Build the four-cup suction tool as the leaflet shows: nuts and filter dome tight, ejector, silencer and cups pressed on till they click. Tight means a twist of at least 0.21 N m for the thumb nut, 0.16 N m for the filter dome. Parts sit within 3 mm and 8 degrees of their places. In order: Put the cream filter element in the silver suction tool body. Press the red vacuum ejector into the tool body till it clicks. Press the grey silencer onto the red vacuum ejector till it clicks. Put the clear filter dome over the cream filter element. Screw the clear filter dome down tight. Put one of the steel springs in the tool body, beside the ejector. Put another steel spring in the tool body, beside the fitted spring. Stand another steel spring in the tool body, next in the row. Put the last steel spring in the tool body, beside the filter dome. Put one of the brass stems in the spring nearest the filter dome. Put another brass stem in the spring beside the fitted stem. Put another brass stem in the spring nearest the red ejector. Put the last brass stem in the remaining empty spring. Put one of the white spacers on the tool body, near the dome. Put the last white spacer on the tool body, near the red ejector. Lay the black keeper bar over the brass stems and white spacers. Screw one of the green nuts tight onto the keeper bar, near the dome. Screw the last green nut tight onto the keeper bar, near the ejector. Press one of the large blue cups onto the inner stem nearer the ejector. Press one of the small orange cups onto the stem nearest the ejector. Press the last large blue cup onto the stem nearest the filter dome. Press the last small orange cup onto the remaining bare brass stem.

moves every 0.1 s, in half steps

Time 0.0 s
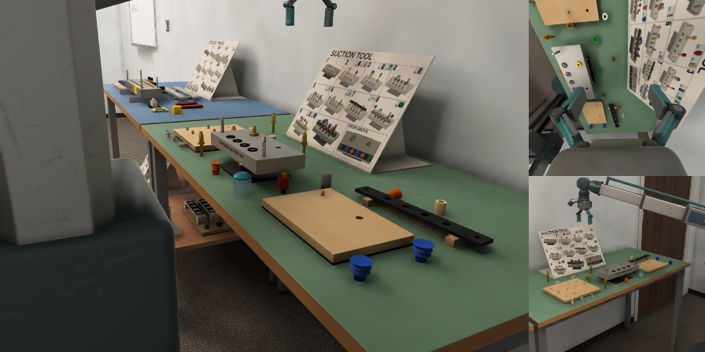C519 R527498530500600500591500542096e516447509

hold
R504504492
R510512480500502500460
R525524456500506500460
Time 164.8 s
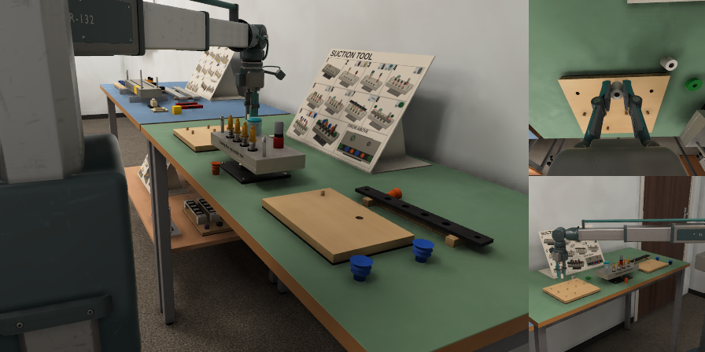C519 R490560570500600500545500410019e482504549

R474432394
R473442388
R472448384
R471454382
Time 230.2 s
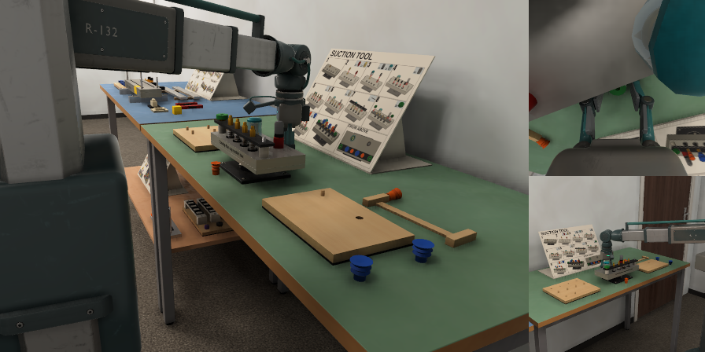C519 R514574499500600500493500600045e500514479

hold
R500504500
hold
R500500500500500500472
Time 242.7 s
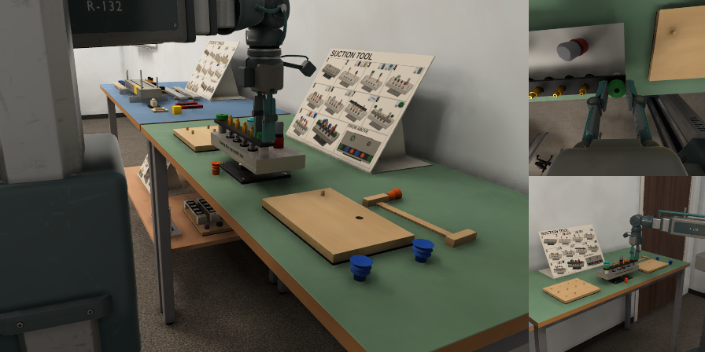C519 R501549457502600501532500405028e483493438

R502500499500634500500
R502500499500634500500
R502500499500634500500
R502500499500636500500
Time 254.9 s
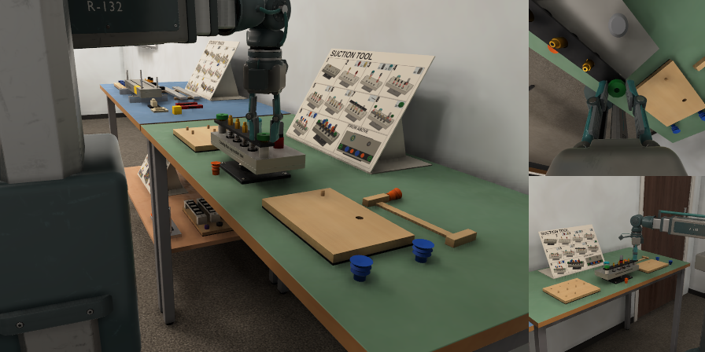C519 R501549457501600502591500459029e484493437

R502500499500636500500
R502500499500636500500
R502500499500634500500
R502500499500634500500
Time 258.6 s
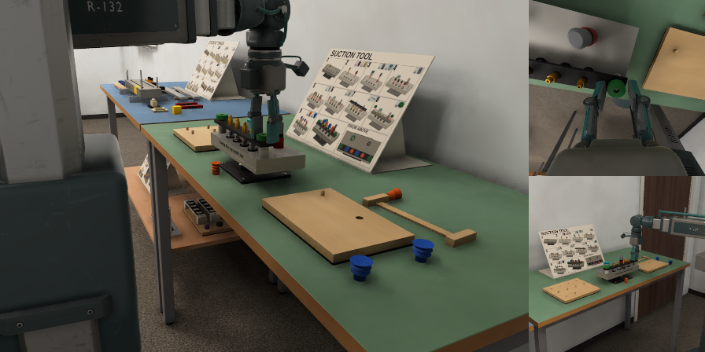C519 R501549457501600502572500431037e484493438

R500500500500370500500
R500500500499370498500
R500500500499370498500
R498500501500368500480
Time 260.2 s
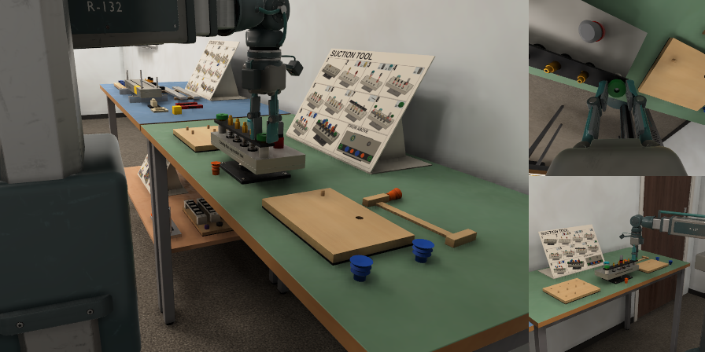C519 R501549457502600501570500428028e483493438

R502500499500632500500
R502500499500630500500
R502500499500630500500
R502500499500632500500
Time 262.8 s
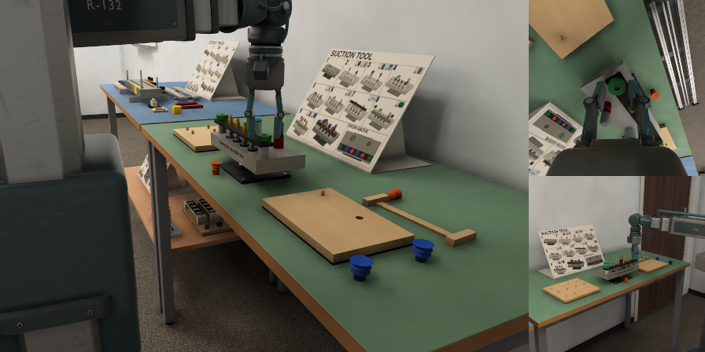C519 R501548457500600498400500504037e484491440

R500466500
R500476500
R500486500
hold
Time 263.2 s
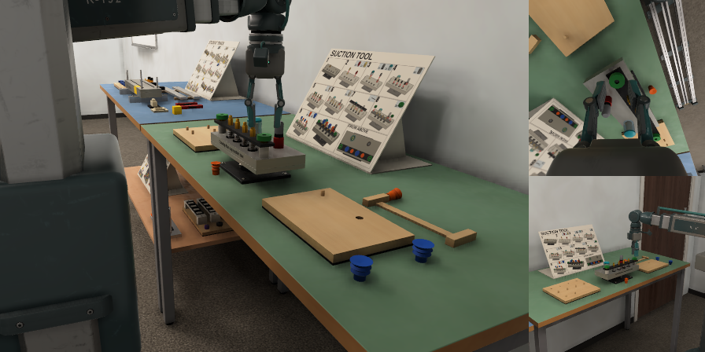C519 R501542457500600498400500504037e484488440

hold
hold
hold
B494499500
B483498500
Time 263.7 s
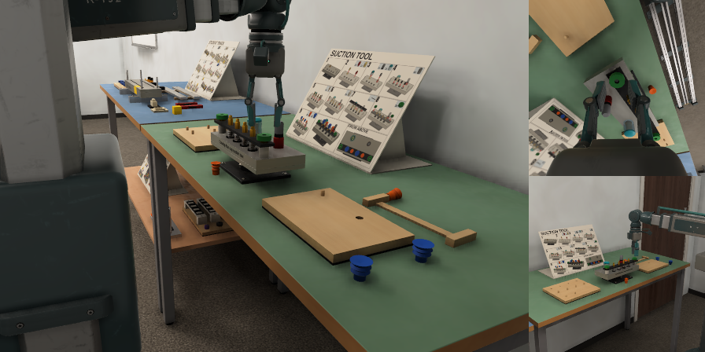C519 R501542457500600497400500504037e485487439

R503500497 B470498500
B459497500
B450495500
B443494500
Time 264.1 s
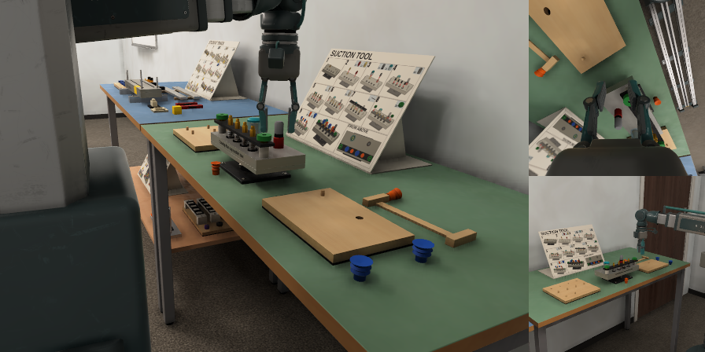C519 R508542442500600497400500504037e492487424

B439494500
B436494500
B436494500
B438495500
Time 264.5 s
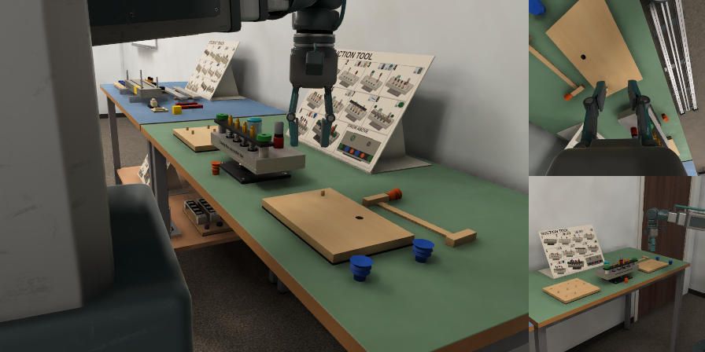C519 R521542417500600498400500504037e505487400

B443495500
B450495500
B459496500
B469497500
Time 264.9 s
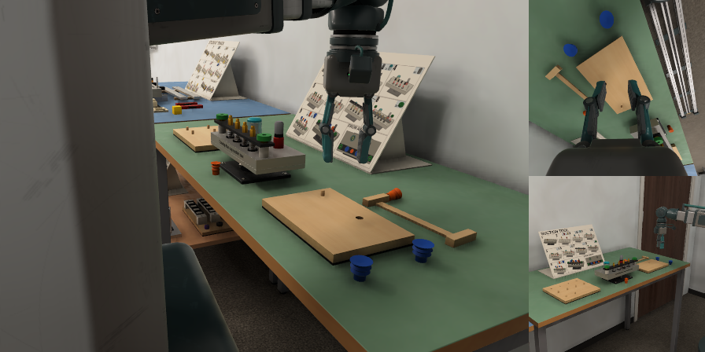C519 R531542397500600498400500504037e515487379

R499500503500500500500 B481498500
B492499500
hold
hold
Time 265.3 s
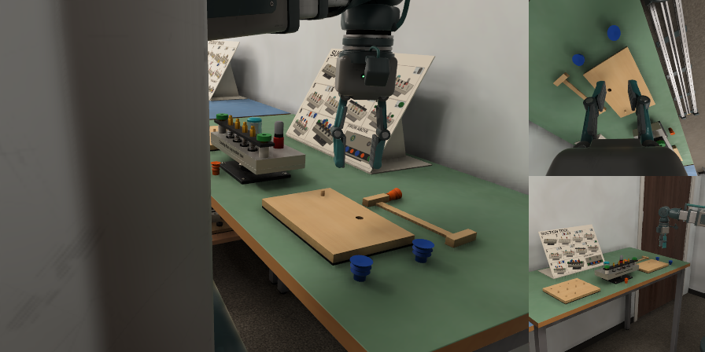C519 R533542392500600498400500504037e517487375

hold
hold
hold
R499502487500490500500
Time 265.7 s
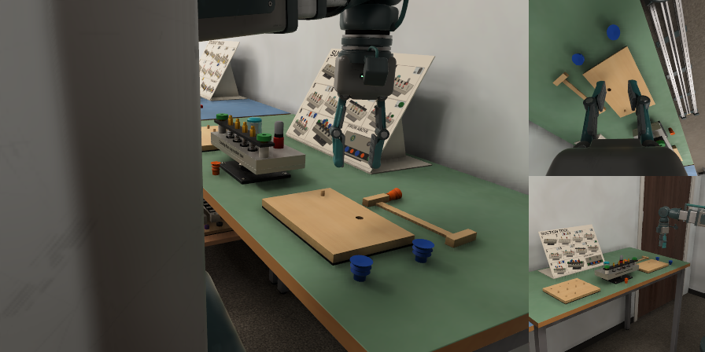C519 R533542393500600498400500503037e517487375

R501508471500476500509
R502524447501450502500
R503540429503426501500
R503562423503404501500
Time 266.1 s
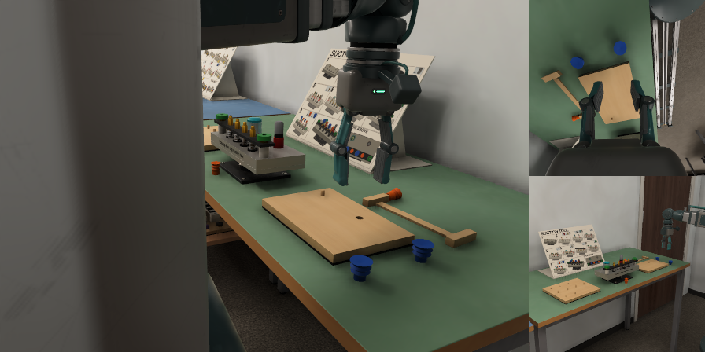C519 R534547383500600499404499471046e517490368

R503580428503394501500
R502586447502400499500
R502580467502414499500
R499562483500440500500
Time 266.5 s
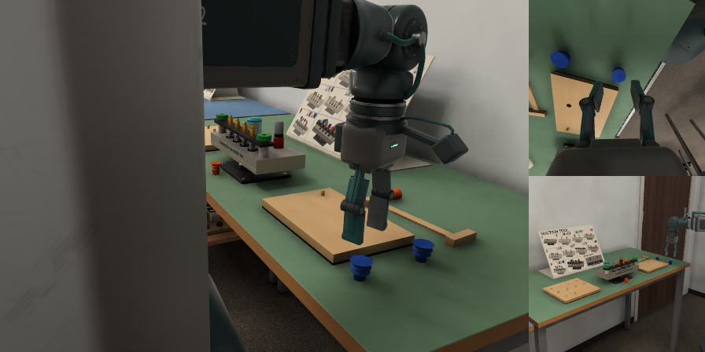C519 R534560375500600500432500427046e516502358

R500542494500462500500
R499524498
hold
hold
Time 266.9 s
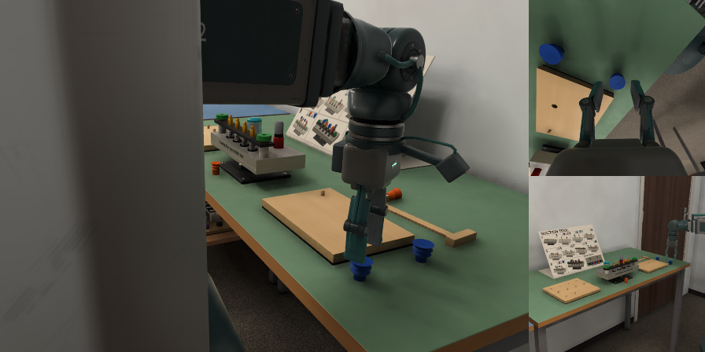C519 R534566374500600500445500417046e516506357

hold
R498508501
R498516501
R498530501
R500538500
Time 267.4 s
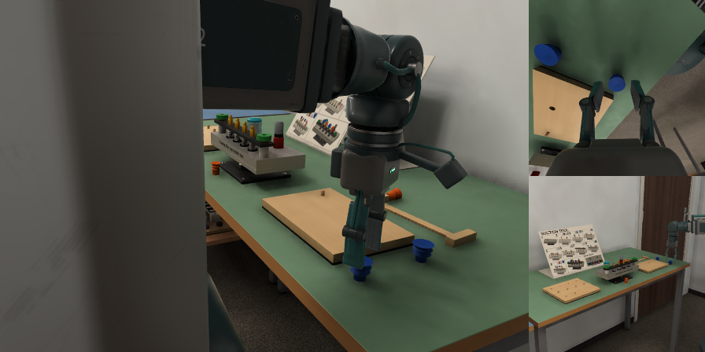C519 R534568374500600500445500417046e516508357

R500536500
R500526500
R500514500
hold
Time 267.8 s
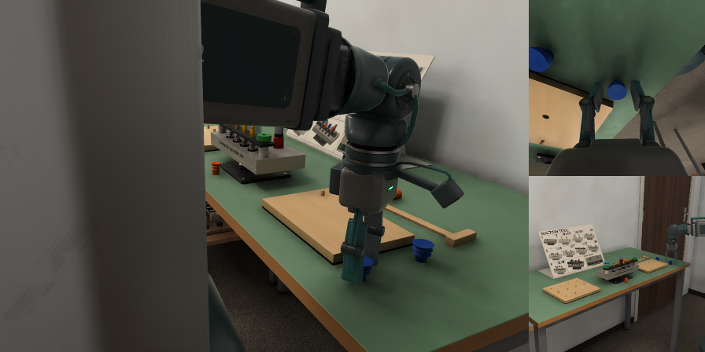C519 R534573374500600500445500417046e516512357

hold
R500500500500500500464
hold
hold
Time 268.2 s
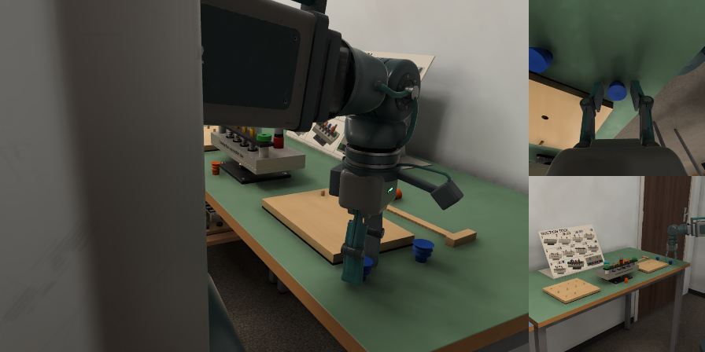C519 R534573374500600500445500417040e516513357

hold
hold
hold
hold
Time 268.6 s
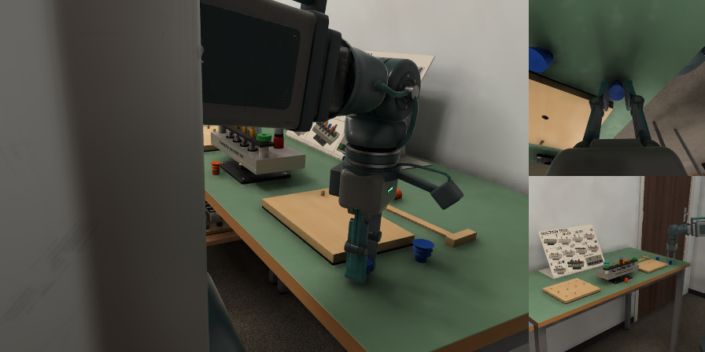C519 R534573374500600500445500417021e516512357

hold
R500498500
R499488503
R497474508
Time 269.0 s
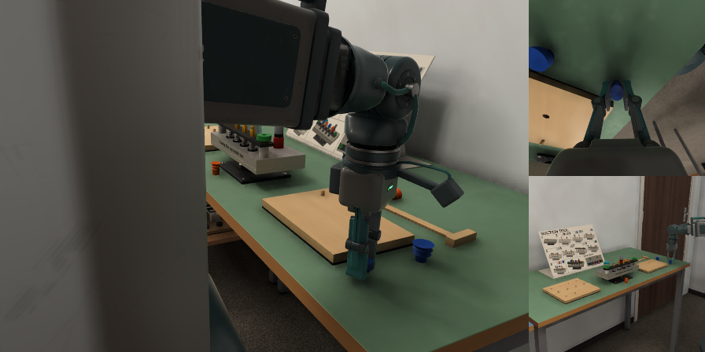C519 R534572374500600500445500417018e516512357

R487456531
R478446557
R466442581
R460444597
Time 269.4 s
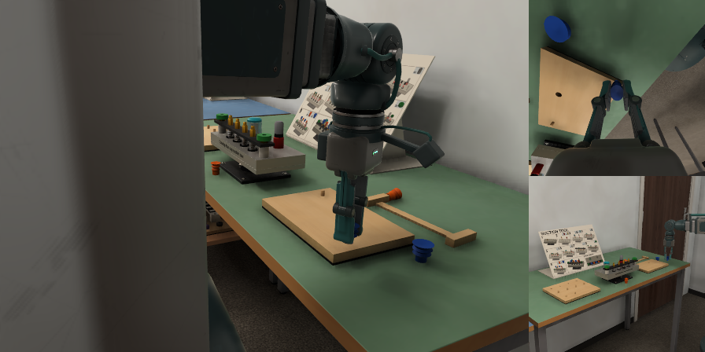C519 R530563384500600500445500417018e513505364

R456448604
R454452610
R454454610
R452458610
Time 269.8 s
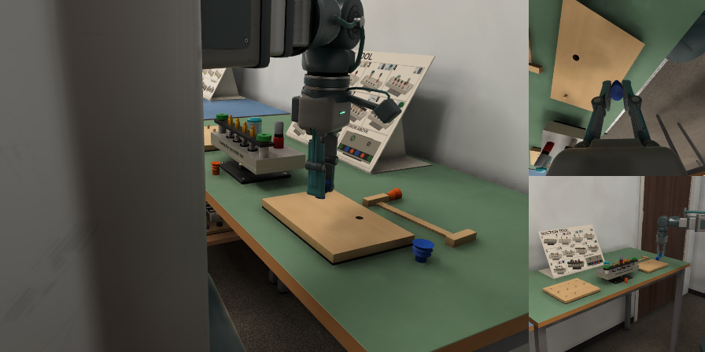C519 R522554403501600500444500417018e508498381

R452460610
R453462612
R453462612
R453464612
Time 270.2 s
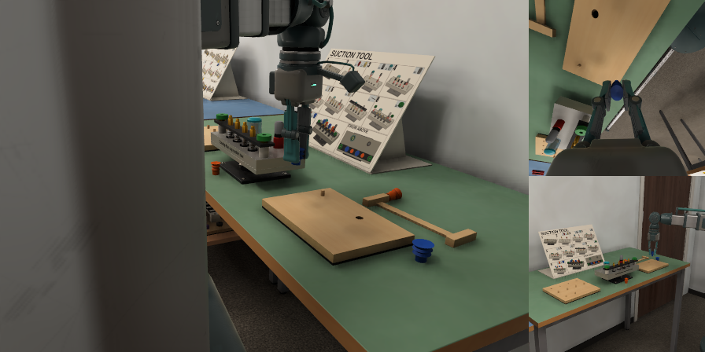C519 R513547423500600500444500417018e502492399

R454466614
R454468614
R452470615
R452472615
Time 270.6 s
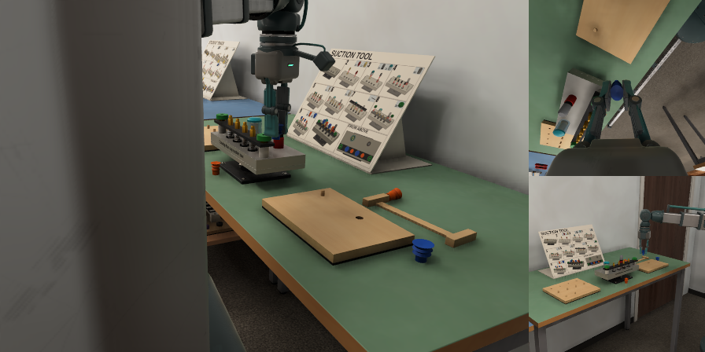C519 R505542443500600500445500417018e497487418

R452474615
R452476615
R452480615
R452486615
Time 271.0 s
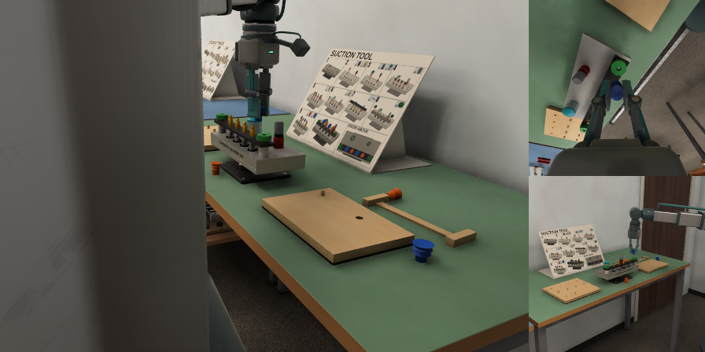C519 R497538463500600500444500417018e490483437

R456496604
R462506591
R474516563
R485520537
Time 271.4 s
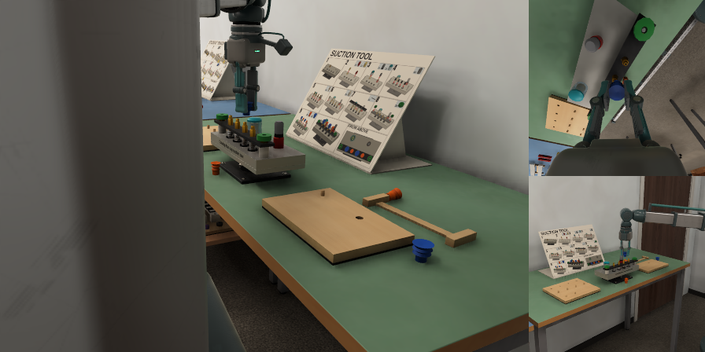C519 R490539478500600500444500417022e485484453

hold
R497506503
hold
hold
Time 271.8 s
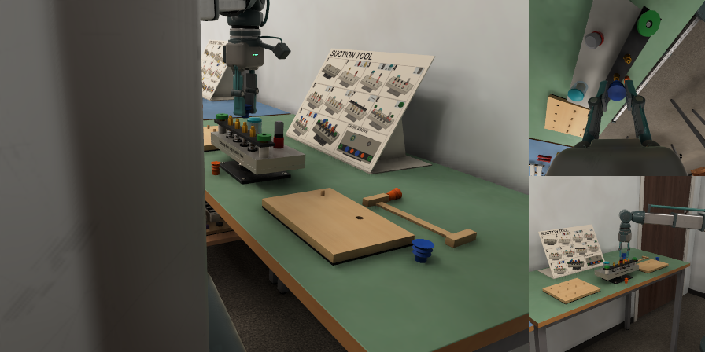C519 R490540479500600500444500417026e484485455

hold
R500504500
R501508502499500498500
R501512502
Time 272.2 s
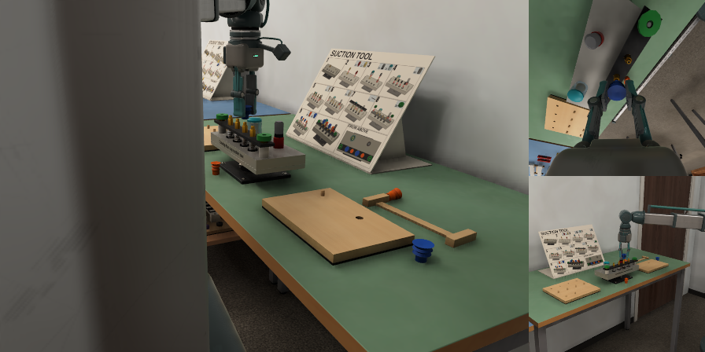C519 R490541479501600500445500417027e484486455

R501516502
R500518500499500498500
R500518500
R500518500
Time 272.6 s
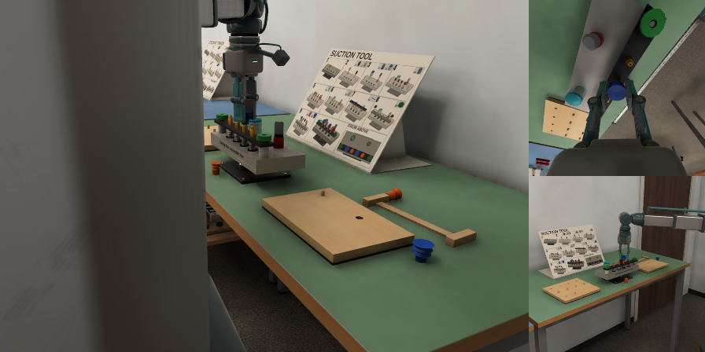C519 R490544479501600499445500417027e484488455

R500518500
R500518500
R500520500
hold
hold
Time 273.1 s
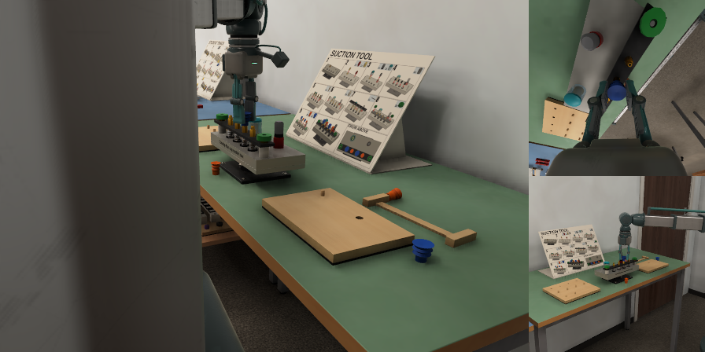C519 R490544479501600500445501417027e483489455

R503506501
R503498501
R503496501
hold
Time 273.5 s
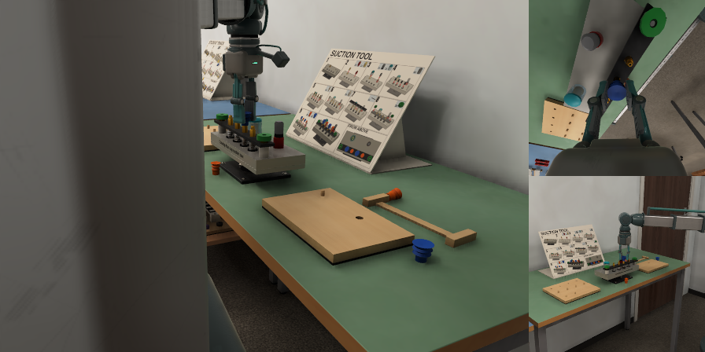C519 R490544479501600499445500417027e484489455

R500496500
R500496500
hold
R500496500502500499511
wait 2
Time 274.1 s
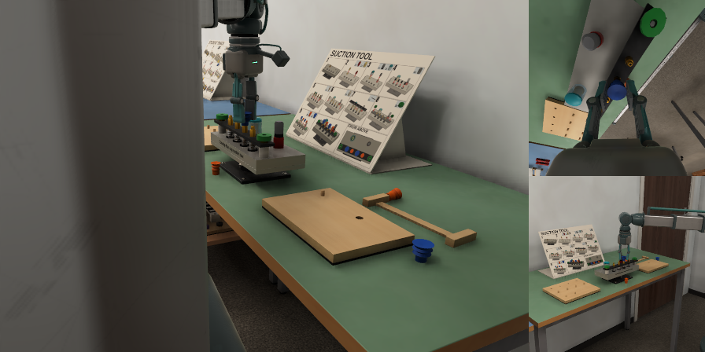C519 R490544479501600500445500417029e484488455

R500500500
R500500500
R500486500
R502470499498496501500
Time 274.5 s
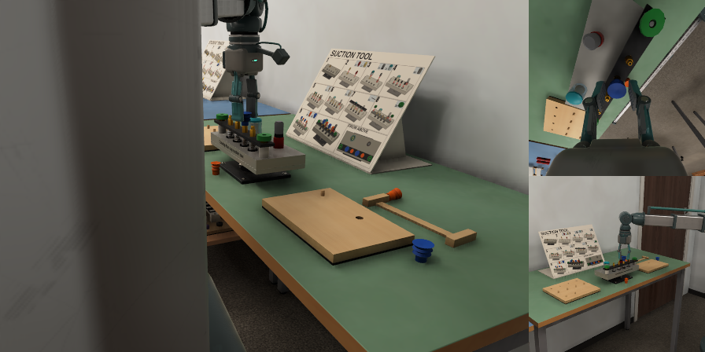C519 R490542479501600500445501417038e484488455

R509454496497476503500
R522450491498452505500
R548454480497420508500
R572468470496398512500
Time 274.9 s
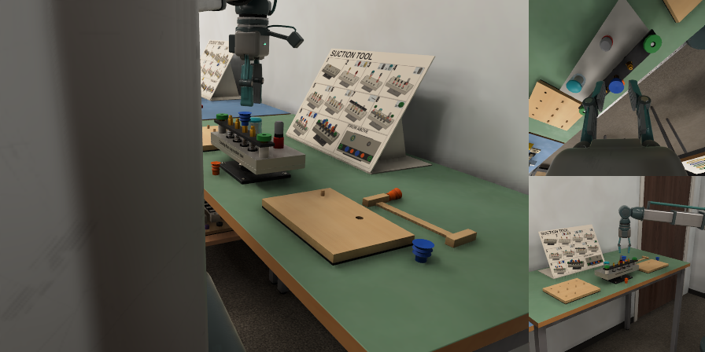C519 R495534477498600498475498403038e488481454

R587484464496384517500
R591498463499380518500
R588508462501378519500
R586514462504378520500
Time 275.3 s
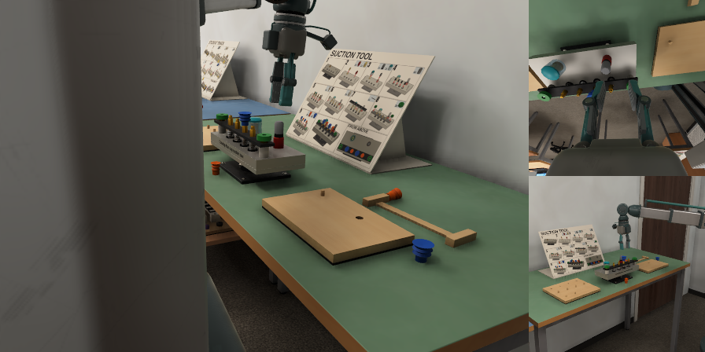C519 R511534470490599493545498411038e505480451

R582518464507378521500
R581520467509378522500
R580524467512378523500
R578526468514378524500
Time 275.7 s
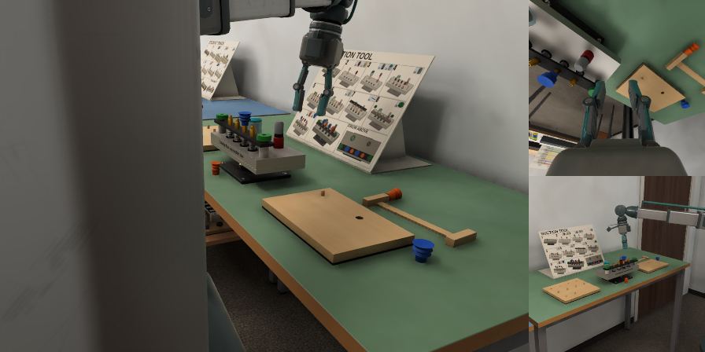C519 R525537465483598489593512465038e522483449

R577528466515380526500
R577530466518380527500
R575532467521380530500
R576536469524382531500
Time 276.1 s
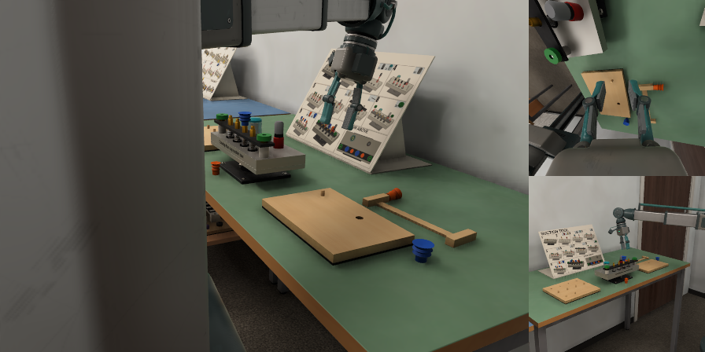C519 R538543459475596485588529537038e538489446

R576538469526384531500
R576540469526384532500
R574544470529384534500
R574548470532384535500
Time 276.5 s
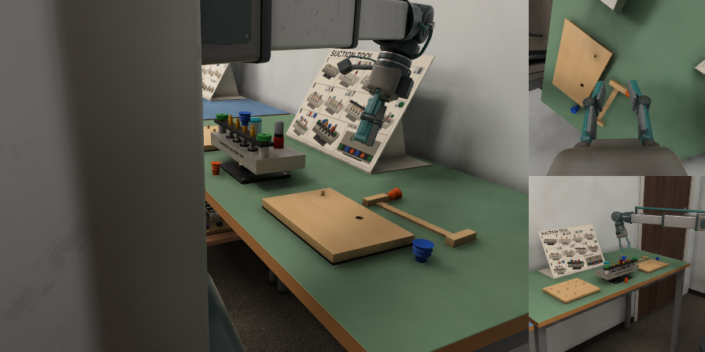C519 R552550453468593481536531588038e553496444

R571556469535386538500
R570562469535390538500
R559566476534402536500
R544564482530416531500
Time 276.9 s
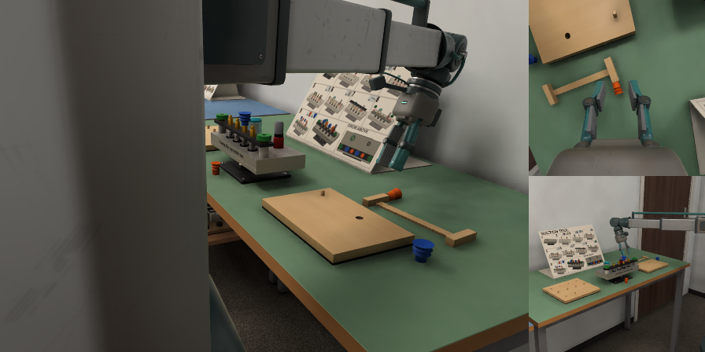C519 R563561448461589477470512595038e568507442

R528552489524440521500
R514538492514462514500
R506522498507480506500
hold
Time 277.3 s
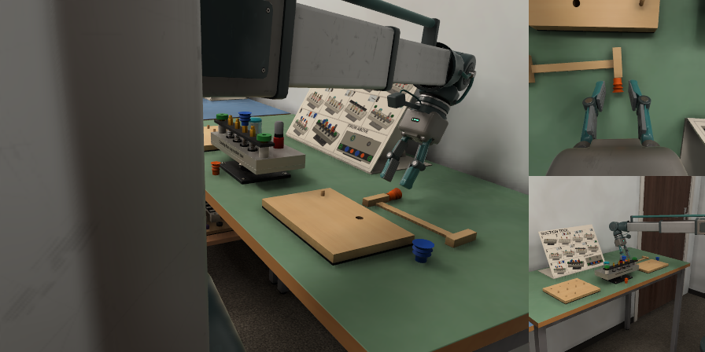C519 R566567447459588475449501586038e573515442

hold
hold
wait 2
R498506501
R498512501500498500500
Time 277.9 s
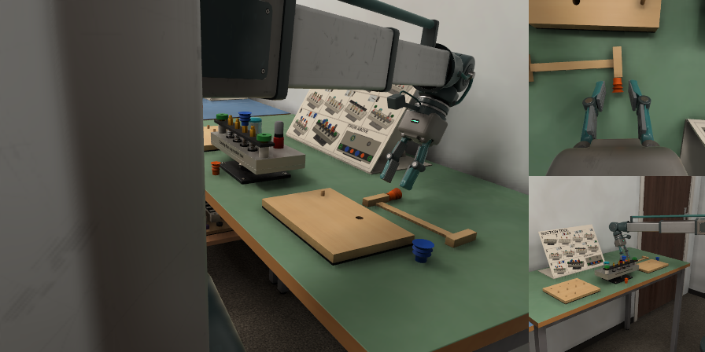C519 R566568447459588475448501586038e573515442

R498522501
R501528502
R500526500
R500518500
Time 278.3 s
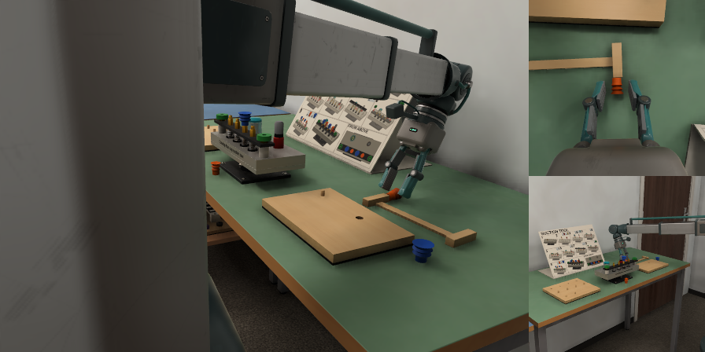C519 R566572447460588474448501585038e573519443

R500510500
hold
hold
R500500500502500499472
